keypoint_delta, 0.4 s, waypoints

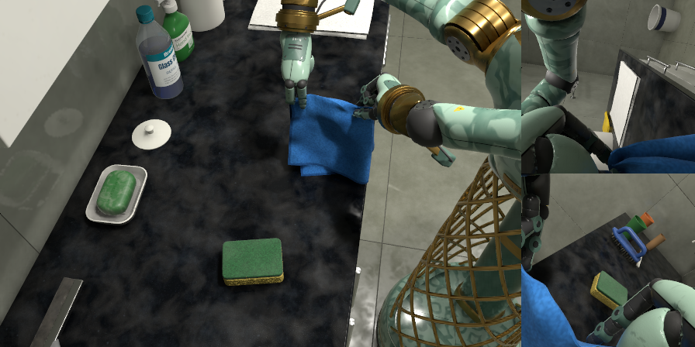R 20 571 559, -1 100 0, -24 0 -97, 0, tips 13 28 105, 19 40 105, 5 38 53. L 117 573 537, -50 81 32, -23 23 -94, 0, tips 11 -34 104, 13 -49 106, 6 -38 53. Camera 724, -6 81 59, 100 7 0

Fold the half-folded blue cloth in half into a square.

R501514498t501513496i497491496m500500500 L500502500498502493500501501t503490496i502511496m500500500
